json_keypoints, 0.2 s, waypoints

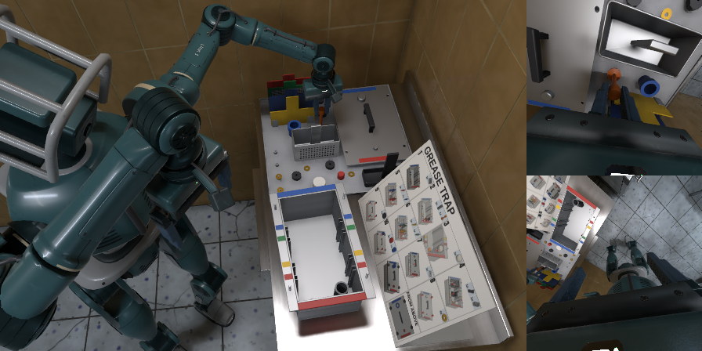R 351 29 562, 0 0 -100, 0 -100 0, 110. L 204 666 110, 0 0 -100, -73 -68 0, 21. Base. Camera 657 -166 1144, -37 42 -83, 82 57 -7
{"right": {"points": [351.0, 28.4, 682.0, 351.1, 93.6, 562.1, 351.0, -36.4, 562.0]}, "left": {"points": [203.1, 666.4, 230.1, 188.5, 652.2, 110.0, 218.7, 680.6, 110.2]}, "base": [0.0, 0.0, 0.000]}

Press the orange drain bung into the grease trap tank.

{"right": {"points": [351.0, 28.5, 682.0, 351.1, 93.6, 562.1, 351.0, -36.4, 562.0]}, "left": {"points": [203.1, 666.3, 230.2, 196.2, 659.4, 110.1, 211.1, 673.4, 110.2]}, "base": [-0.2, -0.2, 0.000]}
